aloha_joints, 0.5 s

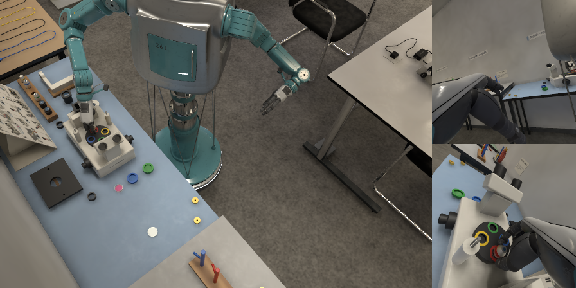R joints -7 54 -23 117 27 -47 26, 361 -289 114, -1 1 -100, 96 28 -1, 14, tips 7 26 125, 23 65 126, 7 45 69. L joints -46 4 59 82 124 -94 -88, 45 399 150, 46 -58 -67, -83 -1 -55, 96, tips 15 12 123, 21 -106 124, 4 -106 125. Torso joints 422. Base. Camera 1150 403 1471, -54 -10 -84, -27 96 6
[-0.808, 0.071, 1.030, 1.429, 2.155, -1.636, -1.532, 1.00, 0.015, 0.012, 0.123, 0.021, -0.106, 0.124, 0.004, -0.106, 0.125, -0.114, 0.934, -0.407, 2.043, 0.472, -0.823, 0.459, 0.15, 0.007, 0.026, 0.125, 0.023, 0.065, 0.126, 0.007, 0.045, 0.069, 0.422, 0.000, 0.000, 0.000]

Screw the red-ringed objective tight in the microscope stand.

[-0.808, 0.070, 1.030, 1.429, 2.155, -1.636, -1.532, 1.00, 0.015, 0.012, 0.123, 0.021, -0.106, 0.124, 0.004, -0.106, 0.125, -0.113, 0.934, -0.407, 2.042, 0.472, -0.823, 0.459, 0.00, 0.008, 0.040, 0.124, 0.024, 0.051, 0.124, 0.007, 0.045, 0.069, 0.422, 0.000, 0.000, 0.000]
